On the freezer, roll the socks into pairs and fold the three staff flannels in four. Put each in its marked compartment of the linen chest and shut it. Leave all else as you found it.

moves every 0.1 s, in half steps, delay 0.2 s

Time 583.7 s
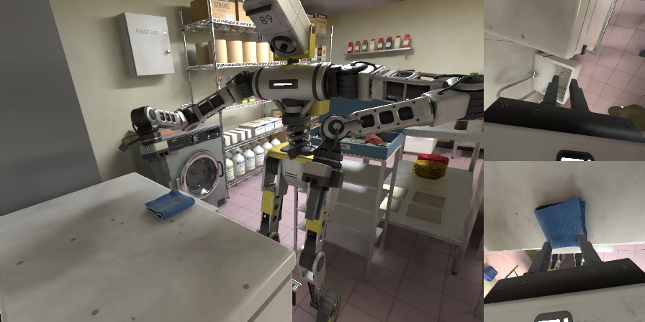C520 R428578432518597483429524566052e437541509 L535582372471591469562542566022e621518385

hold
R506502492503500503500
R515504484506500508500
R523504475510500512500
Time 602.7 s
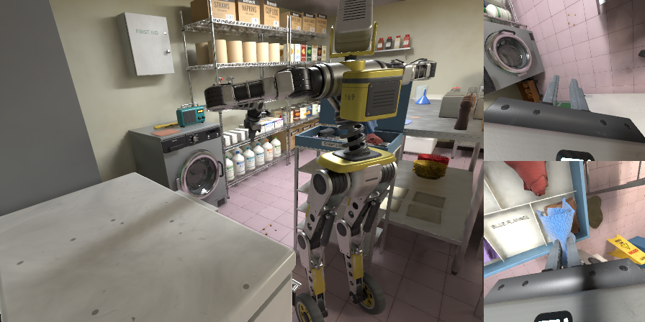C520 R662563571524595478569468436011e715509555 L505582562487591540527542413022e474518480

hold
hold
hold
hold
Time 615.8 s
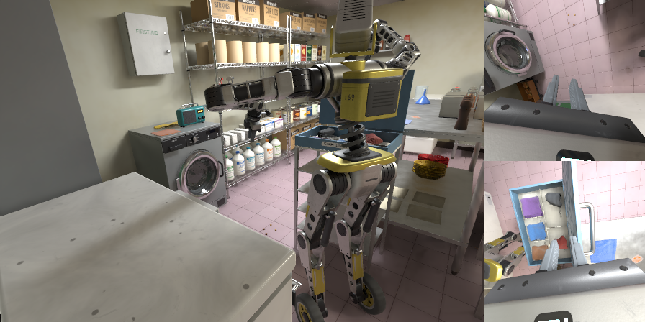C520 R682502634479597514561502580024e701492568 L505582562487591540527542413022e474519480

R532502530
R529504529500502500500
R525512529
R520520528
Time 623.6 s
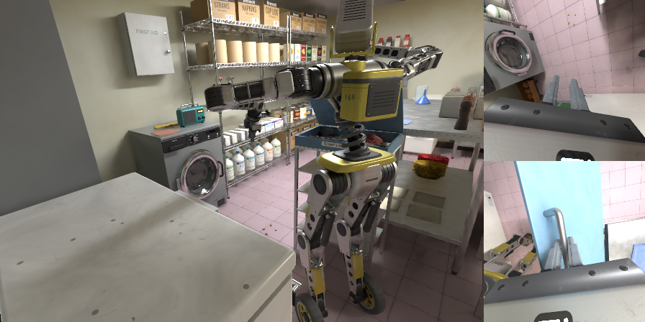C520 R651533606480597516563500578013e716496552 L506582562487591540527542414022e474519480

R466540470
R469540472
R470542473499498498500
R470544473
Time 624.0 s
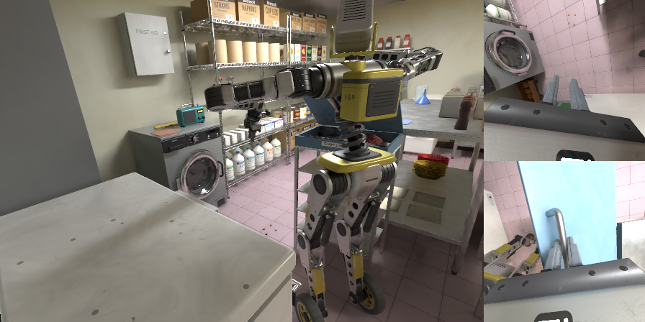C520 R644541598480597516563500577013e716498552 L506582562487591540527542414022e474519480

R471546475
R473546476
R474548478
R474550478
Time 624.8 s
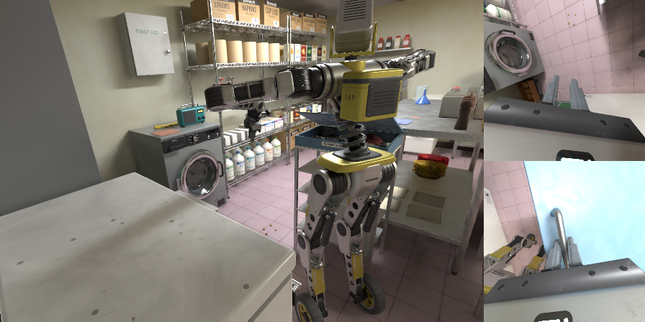C520 R634561587480597517564499577013e713498557 L506582562487591540527542414022e474519480

R481554486
R482554488
R485554489
R485554491
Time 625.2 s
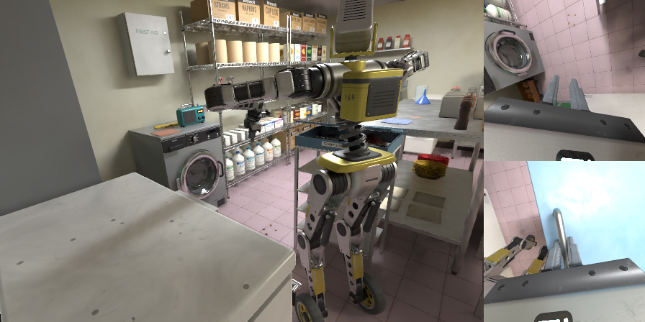C520 R630572584481596518565499576013e710499562 L506582562487591540527542414022e474519480

R489542494
R490528497
R493514499498498501500
hold
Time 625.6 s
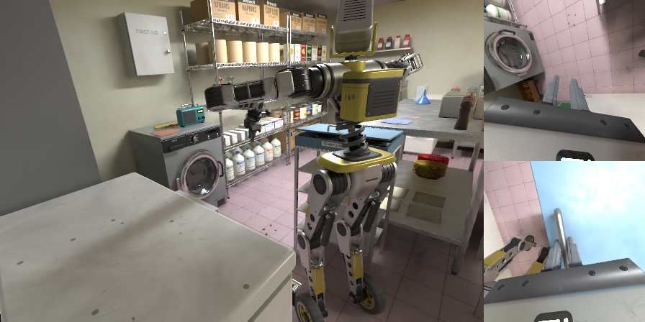C520 R629582582481597518565499576013e706501567 L506582562487591540527542413022e474519480

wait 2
R496502502
R496506500
R496510500
R496510500e499514503
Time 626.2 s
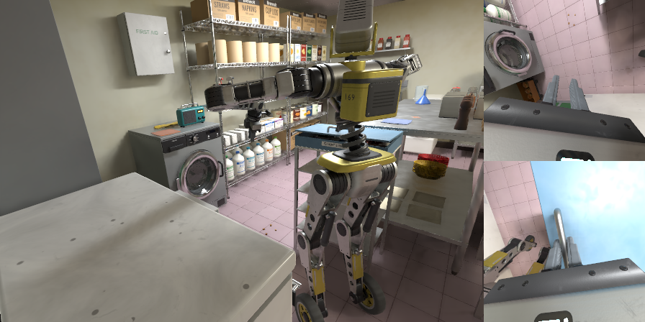C520 R628583582481597518565499576012e705502567 L506582562487591540527542413022e474519480

R494510500e502514504
R494510500e500512504
R494510500e497514503
R494510500
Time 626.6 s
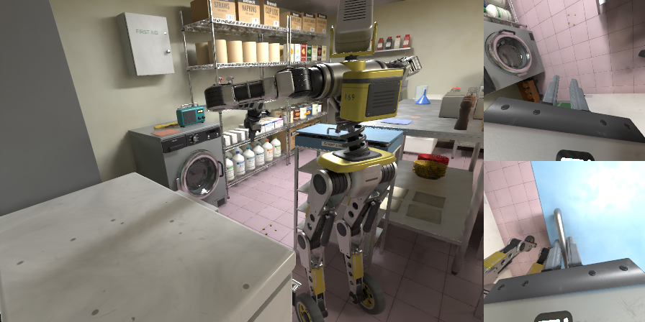C520 R628585581481596518565499576012e705504568 L506582562487591540527542413022e474518480

R494510500
R494508500e499512503
R492510501
R494510500
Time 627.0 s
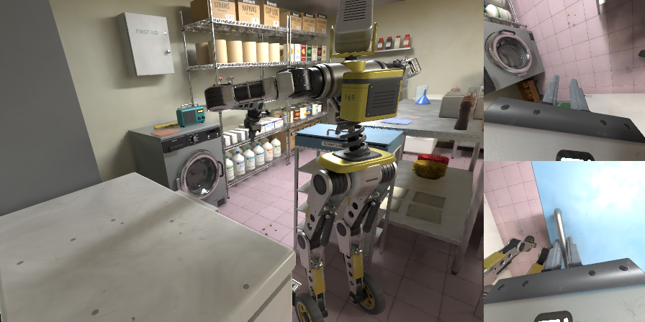C520 R628587581481597518565499576012e705506568 L506582562487591540527542413022e474519480

R494508500
R494508500
R494512500
R498500501500498500500
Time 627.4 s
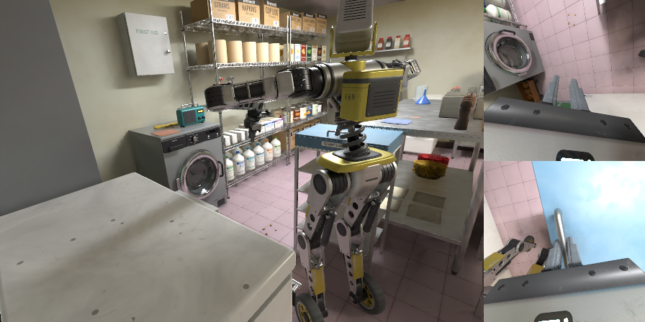C520 R628589581481597518565499576012e705508568 L506582562487591540527542414022e474518480

R496500502
hold
hold
hold
hold
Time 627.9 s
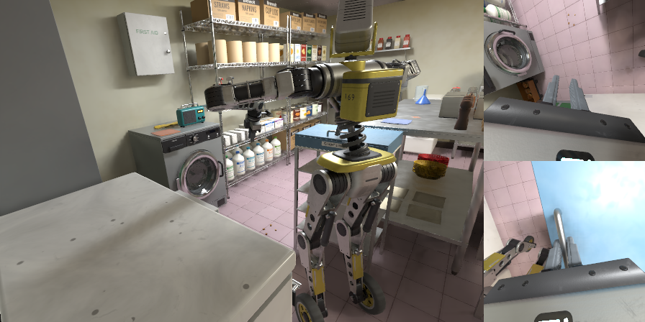C520 R628589581481597518566499575012e705508568 L506582562487591540527542413022e474519480

R494502502501494502500
R493504503
R493506503e501510502
R494508502e503514501
Re498510501
hold
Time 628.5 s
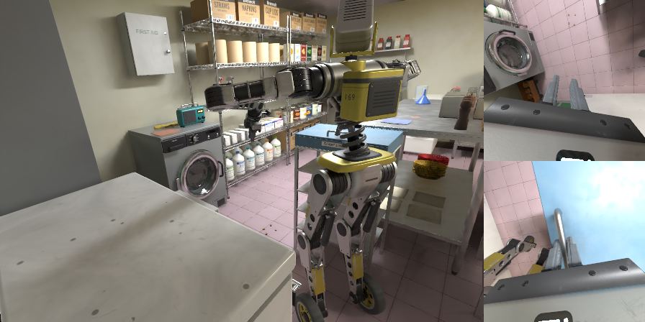C520 R628589581481597518565499576012e705509568 L506582562487591540527542414022e474518480

hold
R498500501500500500500
hold
hold
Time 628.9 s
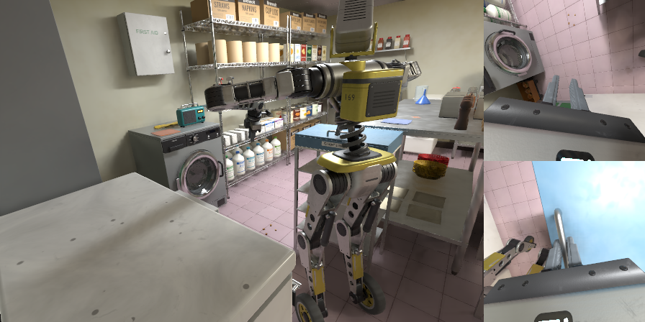C520 R628589581481596518565499576012e706510568 L506582562487591540527542414022e474519480

R498500501
R500500500500500500500
hold
hold
hold
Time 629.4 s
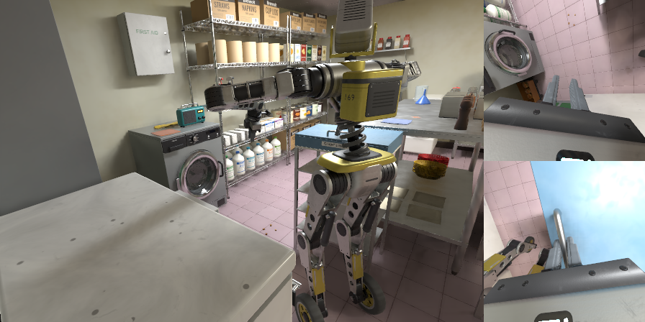C520 R628589581481596518567499574012e706510567 L505582562487591540527542413022e474519480

R500500500500498500514
R500500500500498500505
R500500500500498500516
R498502501500496500500
R496508502500494500500
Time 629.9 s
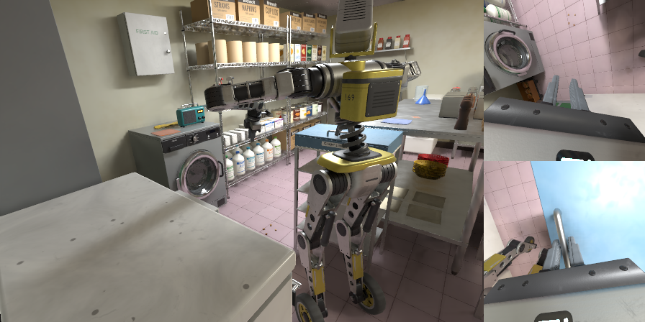C520 R628589581481596518567499575017e706510567 L505582562487591540527542414022e474519480

R496508502500494500500
R499504503500496500512
R500500500
R500496500500500500509
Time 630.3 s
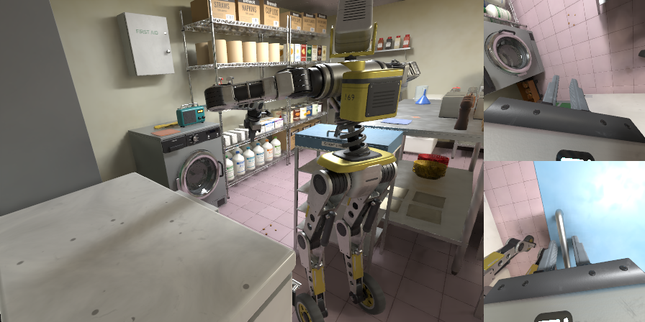C520 R627590581480596518564499577041e705510568 L505582562487591540527542413022e474519480

R500478500
R501452502500500500507
R500436500
R497432499497502497504
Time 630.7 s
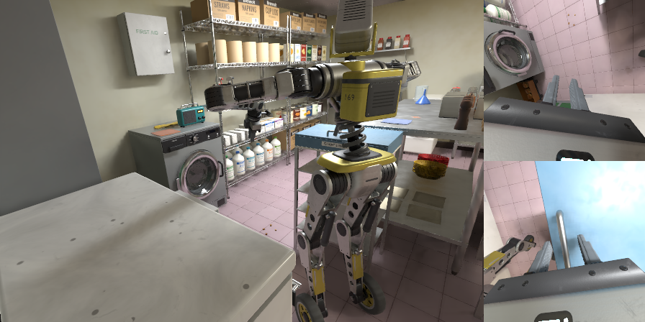C520 R627587581480596517564499577057e706510568 L505582562487591540527542413022e474519480

R489436500493502494500
R477440501493502492504
R468446500492504490500e459460536
R459448499490504491504e445456540
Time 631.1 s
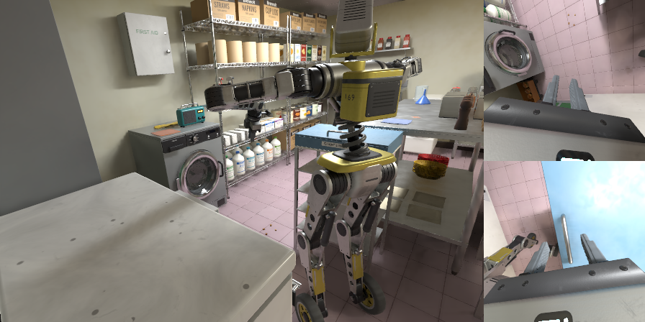C520 R626572581483597515564500577066e706505566 L506582562487591540527542413022e474519480

R454450499490502491500
R451454496492502490505
R451458492493502492500
R450462488494502496504
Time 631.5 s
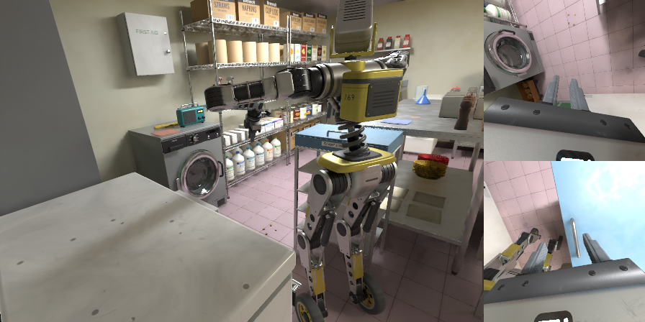C520 R615560581491599508566500575075e692494576 L506582562487591540527542413022e474519480

R448466484497500497500
R445472481496500495500
R453478485e443474513
R468486489497500499500
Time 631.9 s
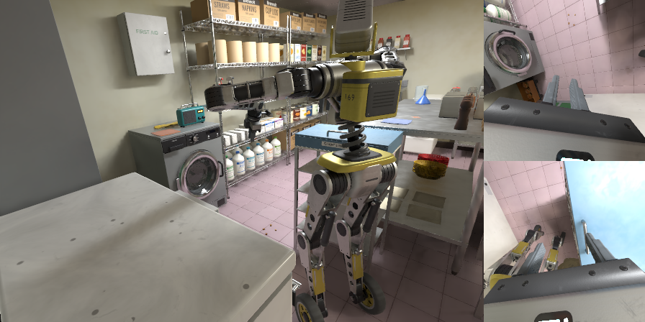C520 R604552578495600504567501574079e678489582 L506582562487591540527542413022e474519480

R484492493
R495498498500500500505
hold
R500500500500500500497
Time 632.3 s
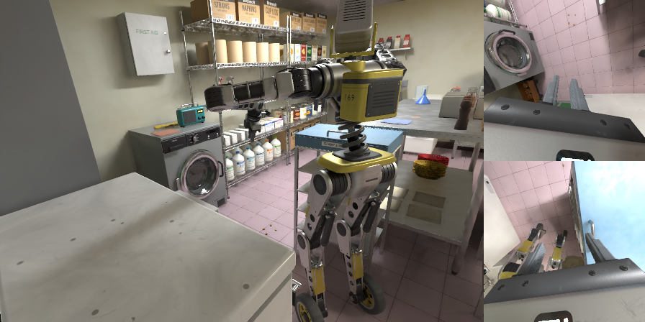C520 R600550576496600503567501574079e673486582 L506582562487591540527542413022e474519480

R500500500
hold
hold
hold
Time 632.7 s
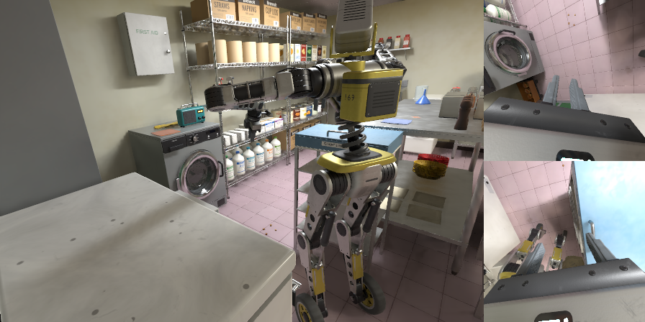C520 R600550576496600503567501574080e673486583 L506582562487591540527542413022e474519480

hold
hold
hold
hold
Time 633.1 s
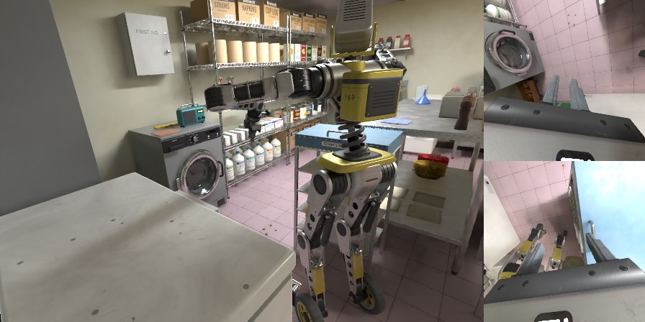C520 R600550576496600503567501574080e673486583 L505582562487591540527542413022e474519480

hold
hold
hold
hold
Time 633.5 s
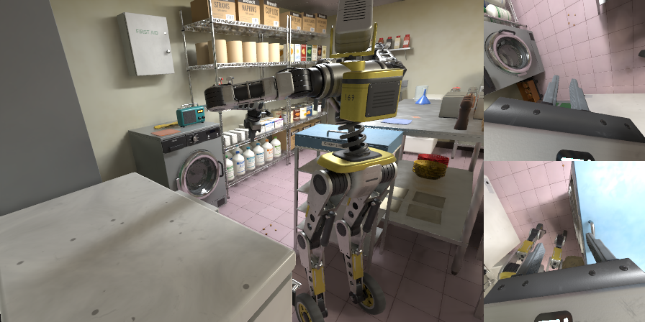C520 R600550576496600503567501574080e673486583 L505582562487591540527542413022e474519480

done
